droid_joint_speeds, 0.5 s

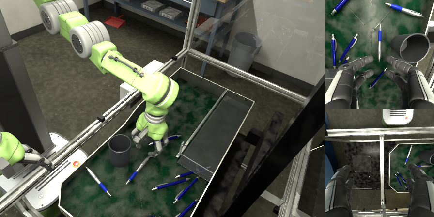R joints 9 25 90 4 105 164 6, 573 -276 1108, 0 0 -100, 0 100 0, 126, tips 18 -74 147, 18 74 147, -18 74 147, -18 -74 147. L joints -11 54 22 21 45 -125 56, 670 76 945, -7 0 -100, -100 -1 7, 28, tips 18 22 147, 18 -22 147, -18 -22 146, -18 21 146. Torso joints 714. Camera 906 -329 1593, -32 63 -71, 83 54 11

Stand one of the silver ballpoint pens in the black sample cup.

[0.00, 0.00, 0.00, 0.00, 0.00, 0.00, 0.00, 0.00, 0.000, 0.000, 0.000, 0.000, 0.000, 0.000, 0.000, 0.000, 0.000, 0.000, 0.000, 0.000, 0.02, 0.00, -0.16, 0.04, -0.12, 0.19, -0.14, 0.78, 0.000, 0.000, 0.000, 0.000, 0.000, 0.000, 0.000, 0.000, 0.000, 0.000, 0.000, 0.000, 0.000]
